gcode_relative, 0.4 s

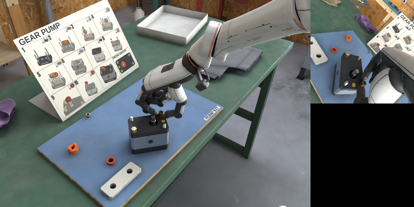R 571 -157 99, 0 0 -100, 94 34 0, 9, tips 24 45 154, 25 89 157, 9 61 104, -14 57 93, -30 54 83. Base. Camera 199 396 708, 44 -62 -64, -82 -58 0

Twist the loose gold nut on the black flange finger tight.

G91 G1 X-12.8 Y-2.8 Z1.2 A0.0 B0.0 C0.0 S8.7
M100 (middle) 0.0 0.6 1.6
M100 (little) -0.6 1.3 1.1
